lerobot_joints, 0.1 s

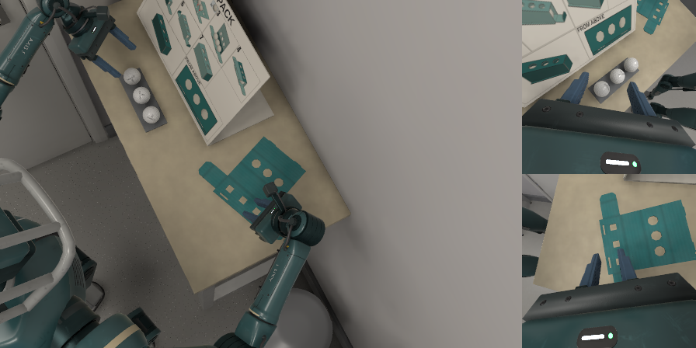R joints 35 30 -24 82 -105 94 -70, 498 -179 72, -4 60 -80, 100 6 0, 31. L joints 31 31 1 80 -109 97 -64, 534 292 124, 24 -66 -71, -94 -35 0, 70. Torso joints 464. Base. Camera 181 -340 1478, 27 14 -95, 68 -73 8
{"right_j1.pos": 35.2, "right_j2.pos": 30.1, "right_j3.pos": -24.3, "right_j4.pos": 82.0, "right_j5.pos": -105.0, "right_j6.pos": 94.1, "right_j7.pos": -70.4, "right_grip.pos": 28, "left_j1.pos": 31.0, "left_j2.pos": 31.1, "left_j3.pos": 0.8, "left_j4.pos": 80.4, "left_j5.pos": -108.5, "left_j6.pos": 97.2, "left_j7.pos": -63.9, "left_grip.pos": 64, "t1.pos": 463.8, "forward.pos": 0.0, "left.pos": 0.0, "turn_left.pos": 0.0}

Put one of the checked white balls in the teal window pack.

{"right_j1.pos": 35.0, "right_j2.pos": 30.1, "right_j3.pos": -24.2, "right_j4.pos": 82.2, "right_j5.pos": -105.0, "right_j6.pos": 94.0, "right_j7.pos": -70.3, "right_grip.pos": 28, "left_j1.pos": 32.5, "left_j2.pos": 31.8, "left_j3.pos": -1.5, "left_j4.pos": 76.9, "left_j5.pos": -110.4, "left_j6.pos": 96.7, "left_j7.pos": -65.9, "left_grip.pos": 64, "t1.pos": 463.8, "forward.pos": 0.0, "left.pos": 0.1, "turn_left.pos": 0.0}
